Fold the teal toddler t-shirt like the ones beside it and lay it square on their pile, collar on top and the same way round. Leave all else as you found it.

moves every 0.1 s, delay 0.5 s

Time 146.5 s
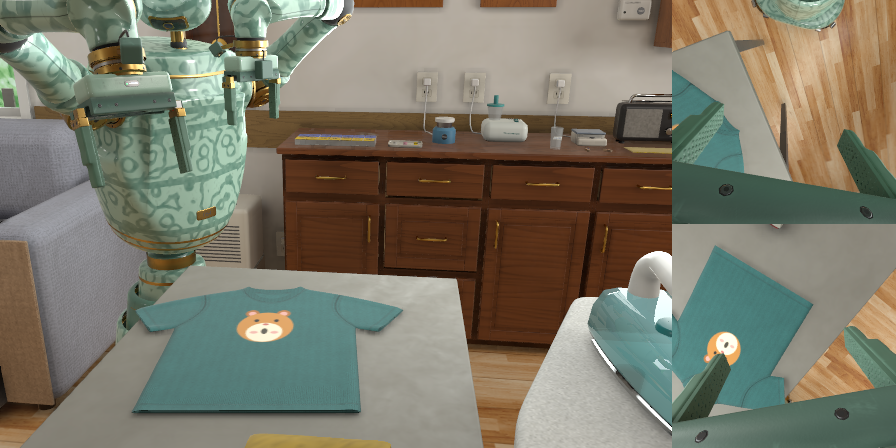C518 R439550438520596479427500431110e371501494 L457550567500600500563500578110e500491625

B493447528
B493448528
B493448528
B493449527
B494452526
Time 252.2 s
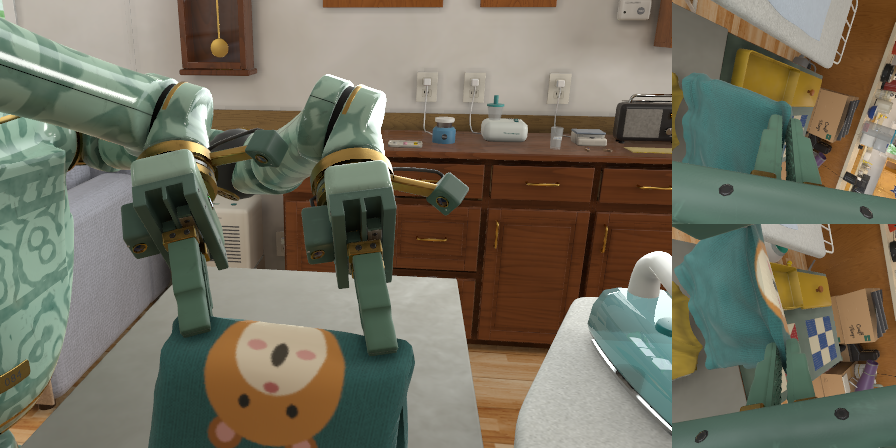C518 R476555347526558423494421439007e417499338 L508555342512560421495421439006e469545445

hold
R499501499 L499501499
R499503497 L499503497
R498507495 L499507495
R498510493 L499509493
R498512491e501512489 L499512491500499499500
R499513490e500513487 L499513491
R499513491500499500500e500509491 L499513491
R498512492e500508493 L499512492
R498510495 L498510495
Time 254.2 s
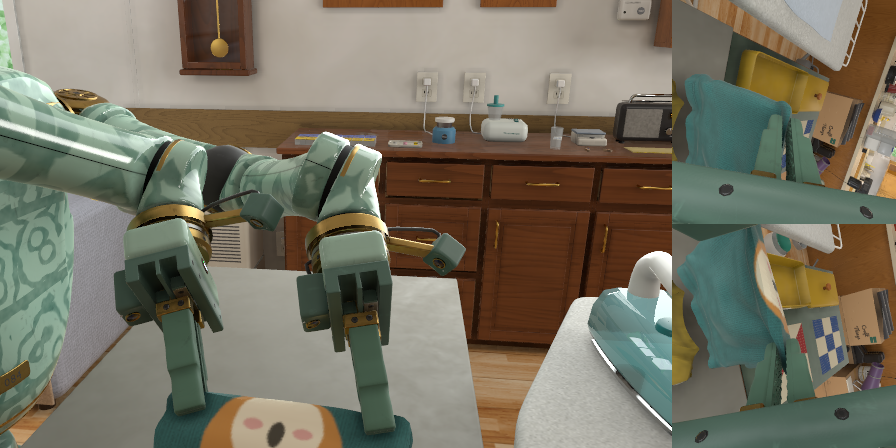C518 R476567342527558423495421438007e418508332 L508568337513560421494421439006e466550442

R501505514 L501505514
R501506515 L501506515
R501507516e508506512 L501507516
R501507516499500500500 L500507516
R500507515 L500507514
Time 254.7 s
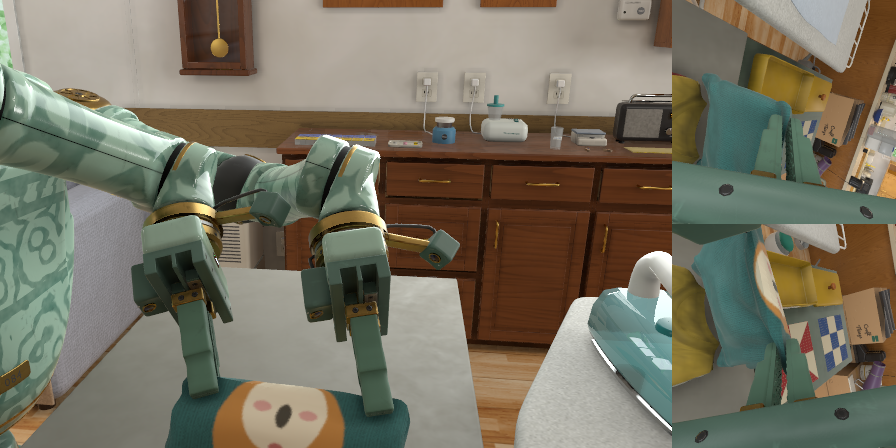C518 R476569350526558423495421438007e422507339 L508569344513560421494421439006e470555450

R500506513 L500507513
R500505512 L500506512
R500504509 L500504508
R500503506 L500502505
L500501502
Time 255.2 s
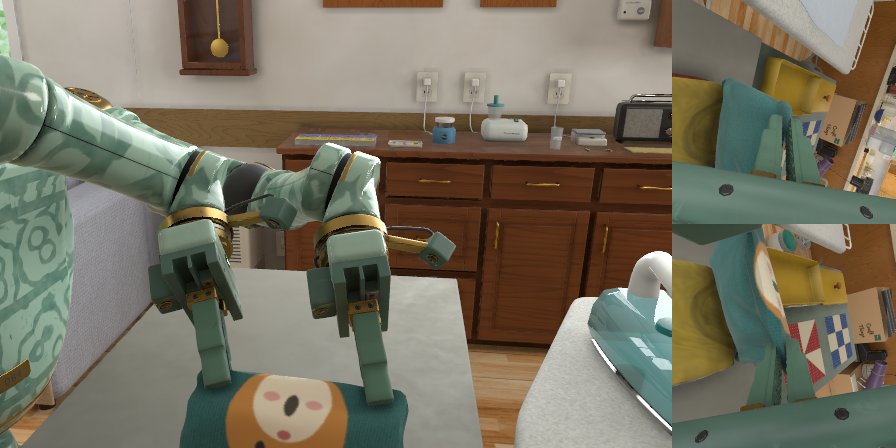C518 R477573358526558423495421439007e426509346 L509573352513560421494421439006e472560458

L500500501
hold
hold
hold
hold
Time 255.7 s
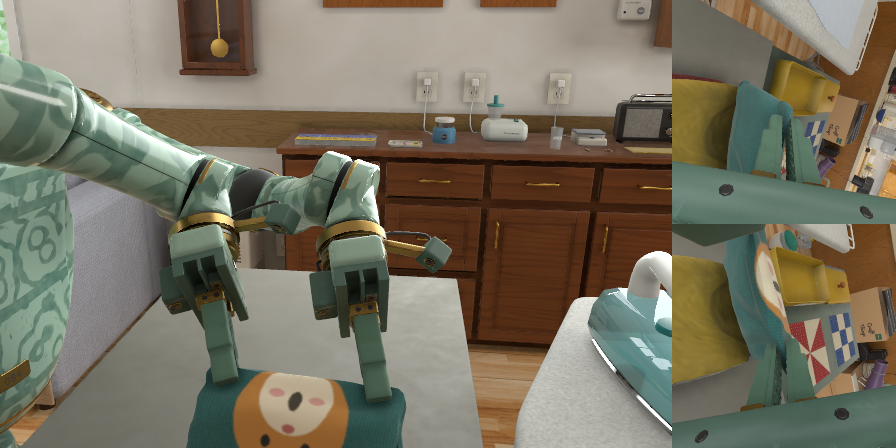C518 R477576363526558423495421439007e428510351 L510576357513560421494421439006e472563464

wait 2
R500501502 L499501502
R500503505 L499504505
R500506509 L500507509500500501500
R501509512 L501509512
R501511514 L501511514
R501513515 L501513514
R501513514500500500500 L501513515
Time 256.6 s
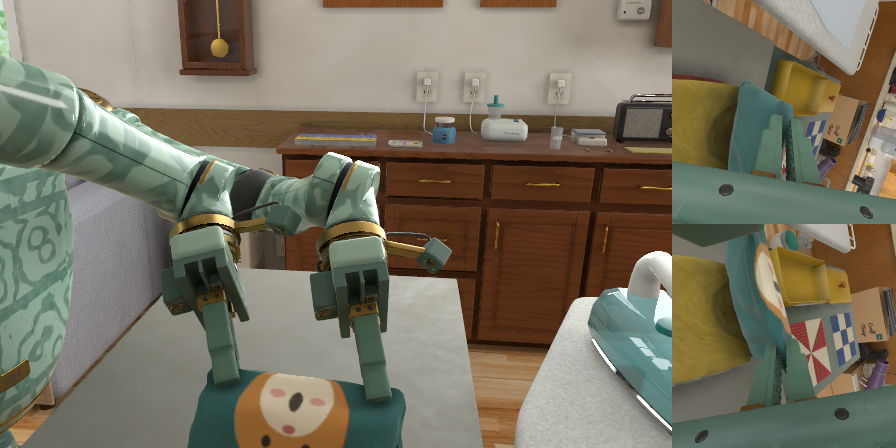C518 R478576364526558423495421439007e428510351 L510576358513560421494421439006e472563464

R501512514 L501512514
R501512513 L500512513
R501512513 L500512512500501500500
R501512512e505514510 L500513512
R500512512499500500500 L500512513
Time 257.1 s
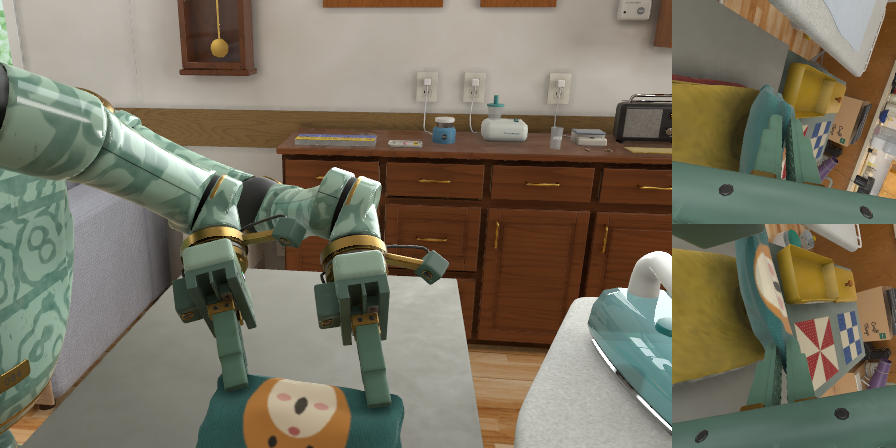C518 R478582371526558423495421439007e431514357 L510582365512560421495421439006e472568470

R500512512 L500512513499500501500
R500512512 L500511512
R500512511499500500500e503515509 L500512511499500500500
R501511510e503519504 L500511509
R501510510 L500511509
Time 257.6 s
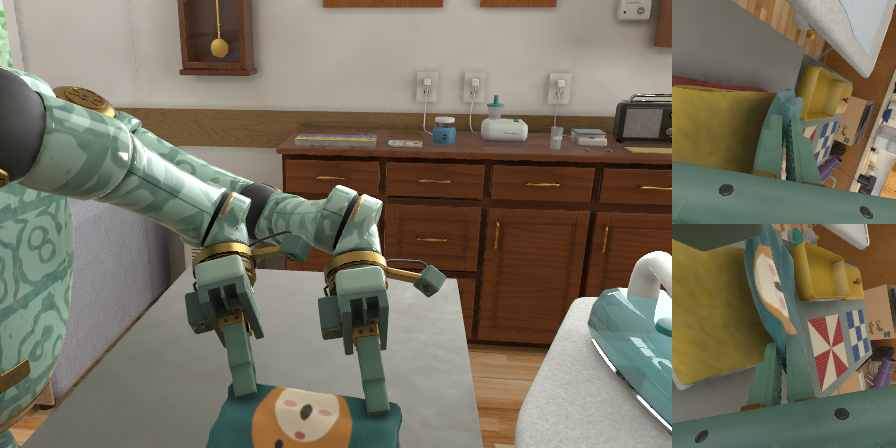C518 R479589377526558423495421439007e433520364 L511589372512560421494421439006e471572477

R500510510 L500510510499500500500
R500510510499499500500 L500509510
R500510510499499500500e501514508 L500510510
R501509509e501517505 L500510509
R500510508499500500500e501517506 L500510508
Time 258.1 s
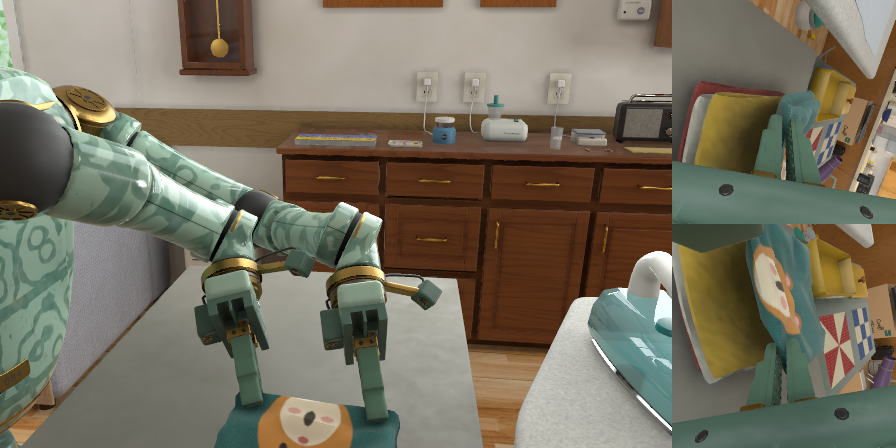C518 R479596383525557422495420440007e435527369 L511596377512559420495420440006e469576483

R500509508e500513507 L500508508499500500500
R500507506 L500506507
R500504505 L500504505
R500502503 L500503503
R500501501
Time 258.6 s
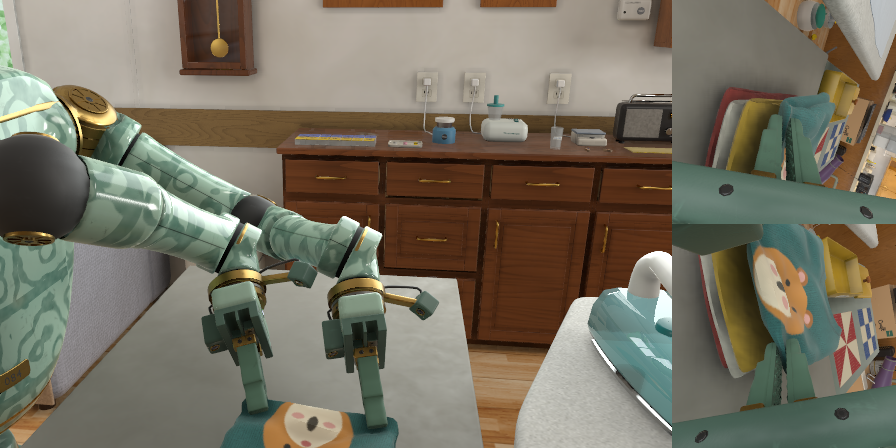C518 R480601388525557422495420440007e436535374 L512601382512559420495420441006e467580487

hold
hold
hold
hold
L500500500
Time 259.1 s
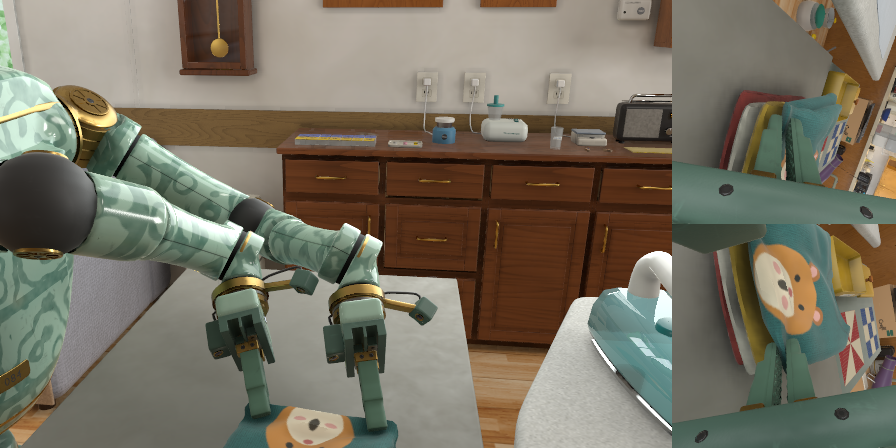C518 R480604391525556421495419441007e436539377 L512604385512558419495419442006e466582490

R499498499500500500512 L500499499500500500513
R499496498 L499497497501500500500
R499495497500500500526 L499495496501500500519
R499495496 L499494495
R500495496500500499507 L499495496501500500507
R500496497 L499495497
R499497498501500500500 L500496498501500499500
R499497501502500500500 L500497501501500499500
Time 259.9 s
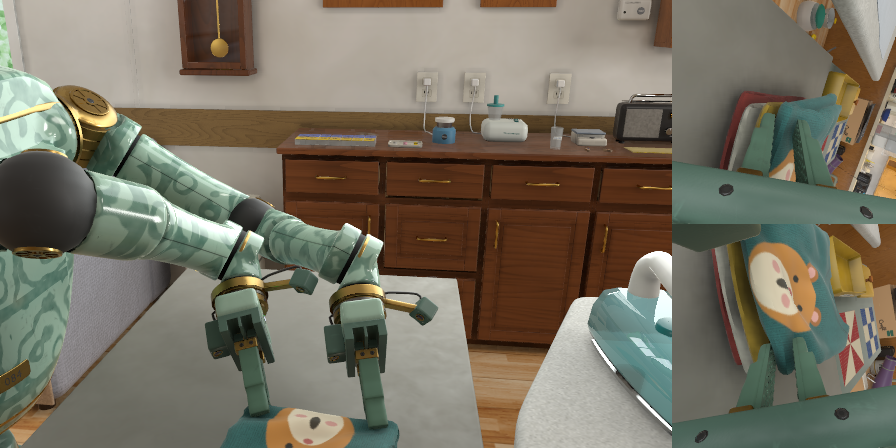C518 R480603390526556421495419441019e436538376 L512604385512558419495419441019e466581489

R500498503502500500500 L500498503502500500500
R500499507503500500500 L500498506503500500500
R501499509504500500503 L501499508504500500503
R501499510505500499500 L501499510505500499500
R501499511505500499504 L501499511506500499500
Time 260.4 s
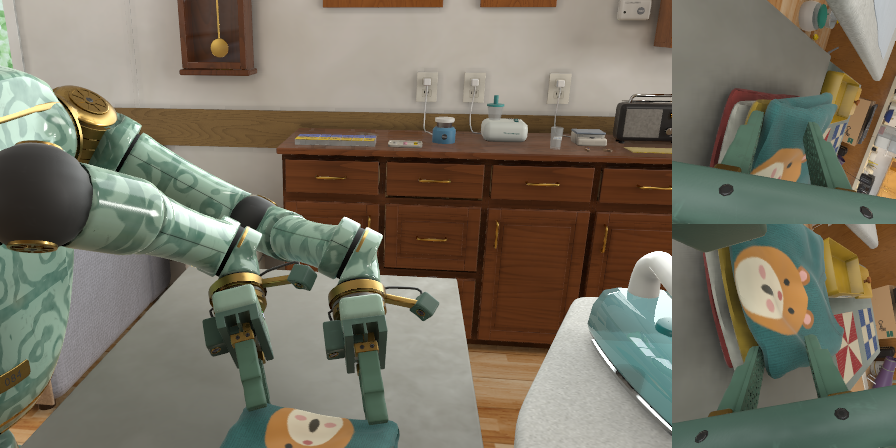C518 R480601389526556422495420441040e436536374 L512602383512559420495420440040e468580488

R501499511506500499500 L501499511506500499500
R501499510507500499500 L501498510506500500500
R500499508507500499500 L500498509507500500500
R500499506507500500505 L500498507507500500506
R499496504507500500500 L500496505507500500500
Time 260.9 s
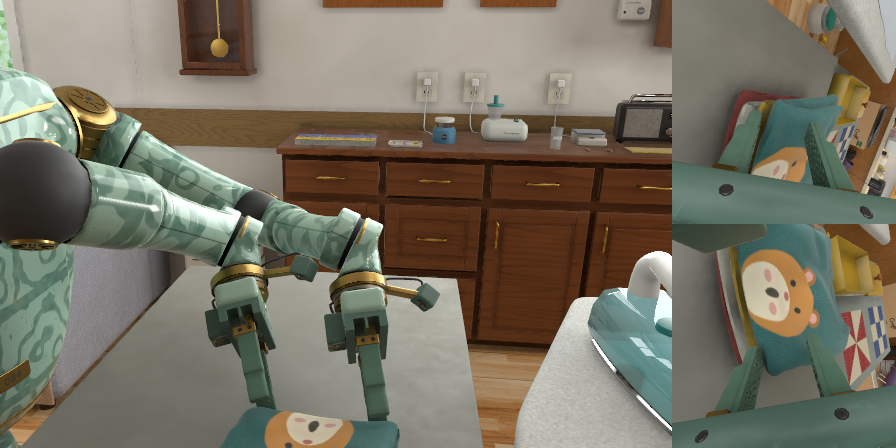C518 R481601392526561425494424436043e436536374 L513601386512564424494424435043e469578489

R498493502508501500507 L501492504508501499507
R496487502509501500500 L500487503509501499500
R495482502509502500508e499491484 L500483503510501499508
R494479502509502501500e498488484 L500478503510501500500
R493478502510502501509 L500476503510501500509
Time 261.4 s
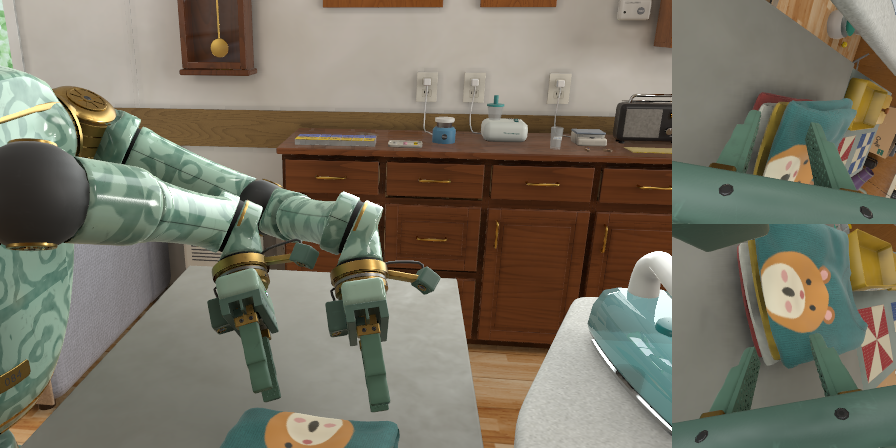C518 R481600397527569433493432427049e436536373 L513601391513572432494432427049e471574491

R492476502511502501500 L500475502510501499500
R491475502511503502507 L500475502511501499507
R491476502510503502500 L500476501510501500500
R491478501510502502506 L501478501510501500506
R489480499510502502500 L500479499509501500500
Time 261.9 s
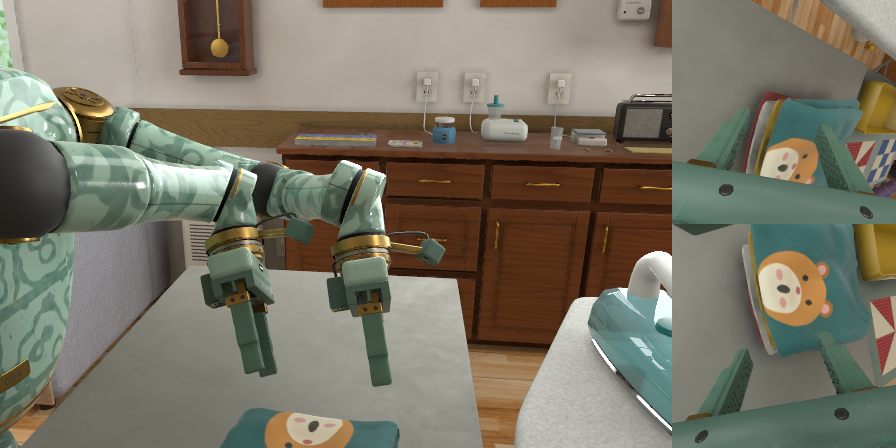C518 R479593398525579444492444417064e436531365 L514594393513582445492445417064e475565487

R488480495510502502507 L499479496509501500507
R486481490511502503500e490495470 L499480493510501500500
R483480485512502503507e488497466 L499479491510501499507
R481480481512502504500 L499479489510501499500
R481479480511501504505 L499478488510501500505
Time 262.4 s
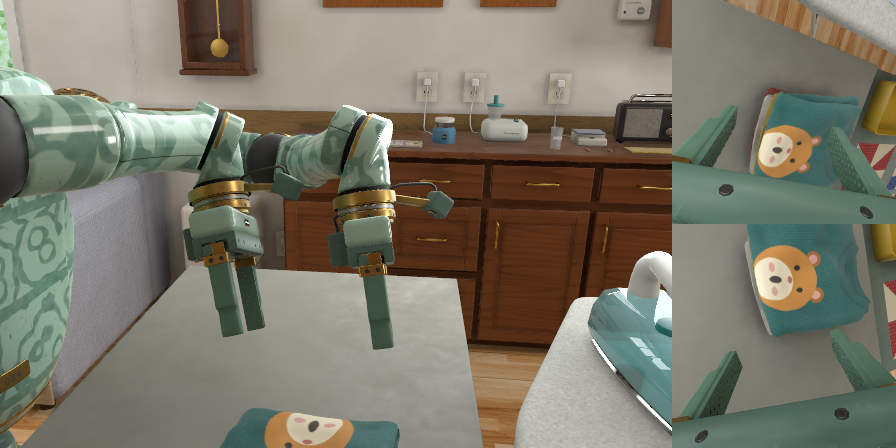C518 R475581399521589460489461408086e433522356 L514581394513591460490461408086e478551479

R481481479511501503500 L499480487509501500500
R482483479510501503504 L499482487508500500504
R484485480509501503500 L498484489507500499500
R486487483507501503500 L499486490506500499500
R489491488505501503500 L499490493504500499500
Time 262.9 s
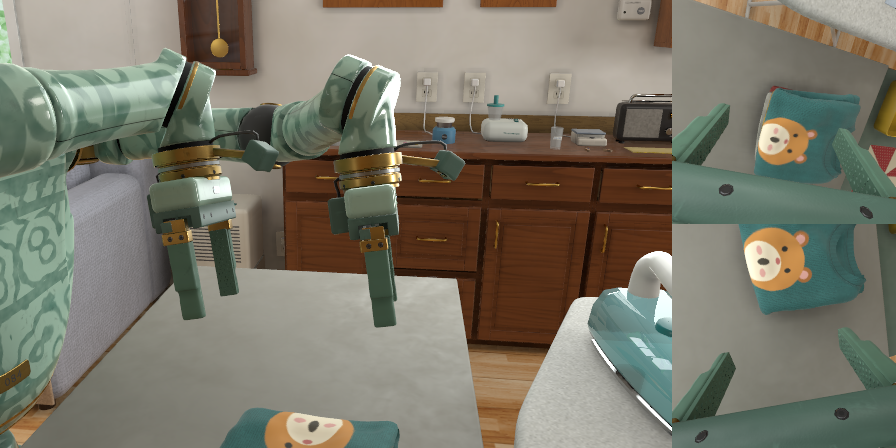C518 R467570393515596478488480403100e427518339 L514571390513596477488478403100e477539466

R493494492503500502500 L499493495503500500500
R497497496
hold
hold
hold
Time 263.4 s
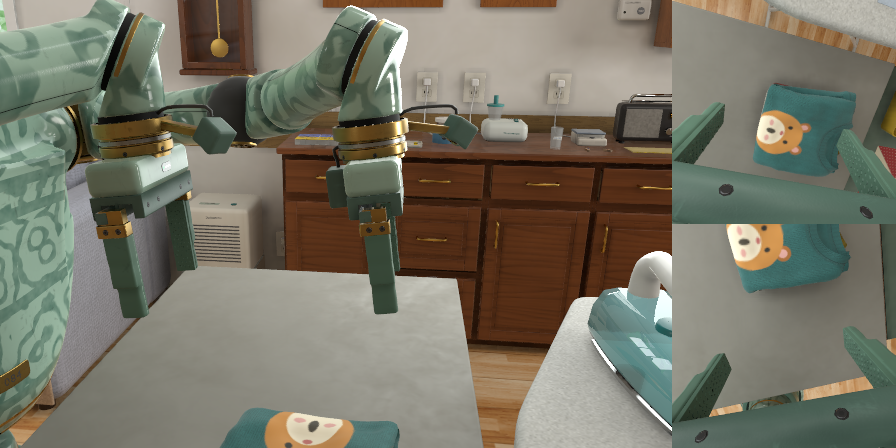C518 R459561382511599495487497401109e416517323 L513562384513599491487492401109e469528448

hold
R498499500 L498499502
R497499501 L497499505500499500500
R496498501501501500500e499502498 L494498509500498500500
R494498500501501501500e499502498 L492498513500497501500
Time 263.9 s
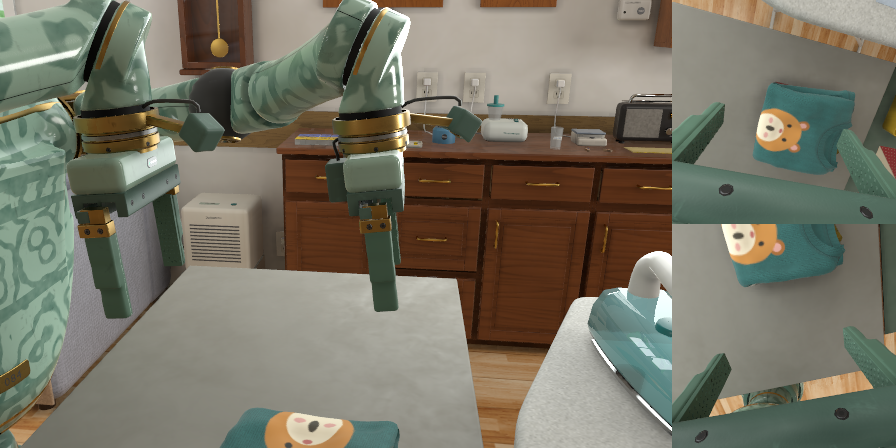C518 R457560380509600498487499401109e413517320 L513560382513599493487495401109e466526443

R492497499 L490497516501496501500
R491497499500501501500 L488497519501496502500
R490496500 L486496522501495502500
R489496500500501501500 L484496525501494503500
R488495499500501502500 L483495527501494503500
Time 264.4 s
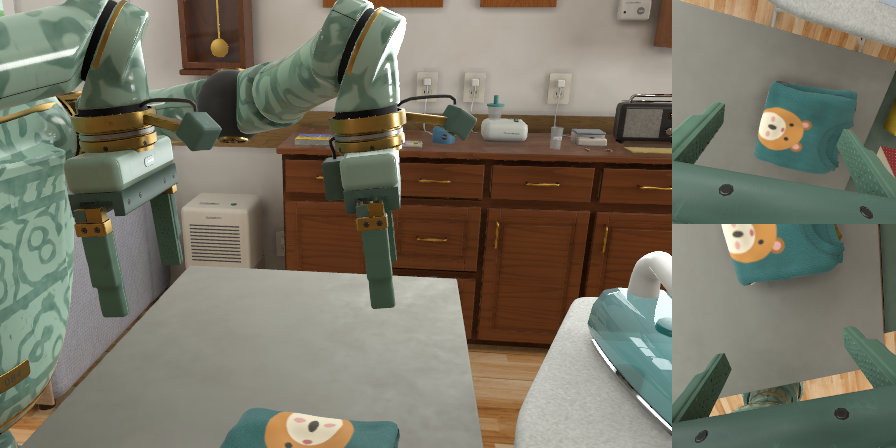C518 R456560380509600499486500401109e413517320 L512560384513599494488495401109e469527447

R487495499500501502500 L482495529501493503500
R486495499500502502500 L481495530501493503500
R486496500 L481495530501493503500
R486495499501501501500 L481495530501493503500
R486495499501501502500 L481495530501492503500
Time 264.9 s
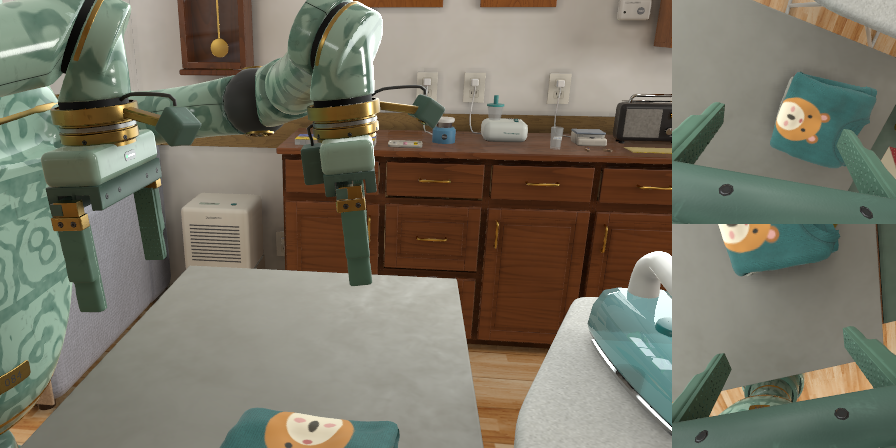C518 R452558380507600499485500401109e411515318 L506559395511599496497496400109e475526461

R487495499500502502500 L481494530501493503500
R487496499500502502500 L481495530501493504500
R487496499 L482495528500493504500
R488496499501501501500 L484495525500494503500
R489496499501501502500 L485496523501495502500
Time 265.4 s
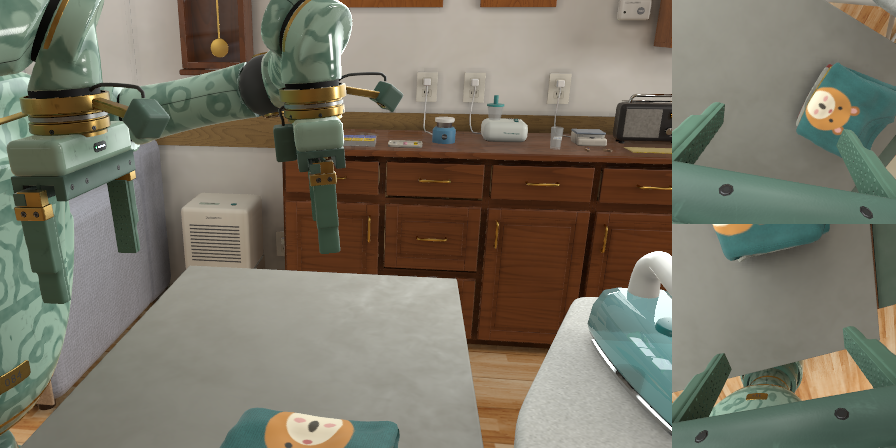C518 R445556379505600499482500402109e407512316 L497556410508600498510497401109e477522479

R490496499500501502500 L487496521501495502500
R492497500500501501500 L489497518500495502500
R494497500 L491497514500496502500
R495498500e500502499 L493498510
L495498506501499501500
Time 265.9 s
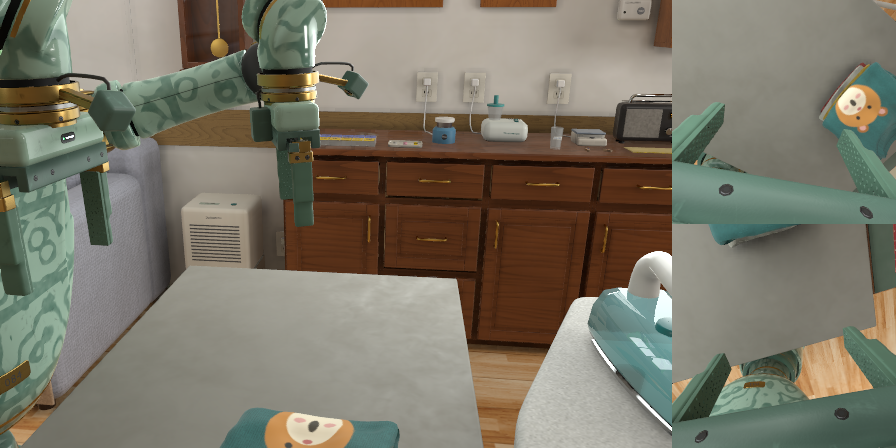C518 R438554378502600500480500402109e403510314 L488554425503600499522498402109e475518495

R498500500
hold
hold
R500499500
hold
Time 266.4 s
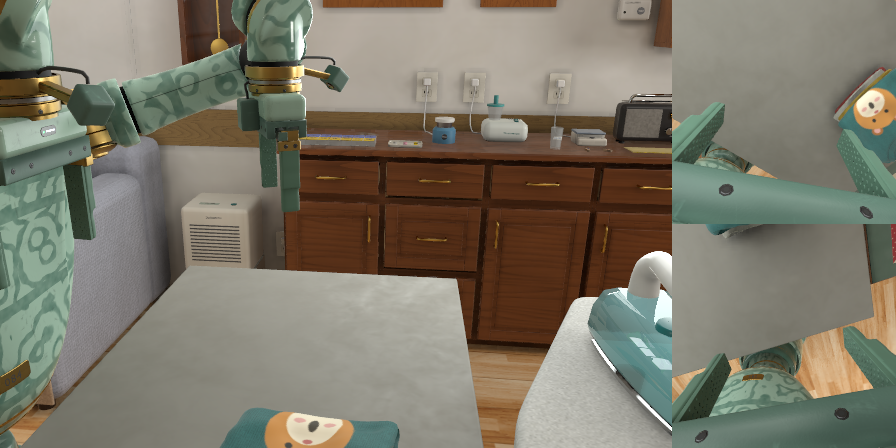C518 R434552378500600501478501402109e401508313 L483553434501600499529499404109e473516504

hold
hold
hold
hold
hold
